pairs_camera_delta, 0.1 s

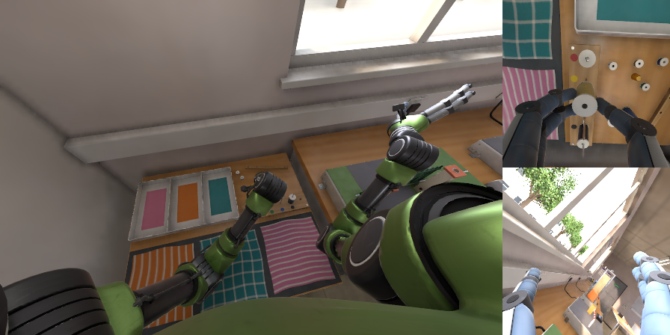R 550 -206 513, 69 -72 6, 22 13 -97, 126, tips 0 -75 146, 12 74 147, -12 74 147. L 45 128 715, 0 57 82, -17 -81 57, 21, tips 0 19 145, 12 -21 146, -12 -17 146. Base. Head -10 55. Camera 791, 0 -57 -82

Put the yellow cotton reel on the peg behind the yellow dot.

R: thumb thumb_x=+0 thumb_y=+0 thumb_z=+0 index index_x=+0 index_y=+0 index_z=+0 middle middle_x=+0 middle_y=+0 middle_z=+0 | L: position x=+0 y=+4 z=+6 grip=-15 thumb thumb_x=+0 thumb_y=-9 thumb_z=-3 index index_x=+0 index_y=+9 index_z=-3 middle middle_x=+0 middle_y=+6 middle_z=-2 | base forward=+0 left=+0 turn_left=+0.0
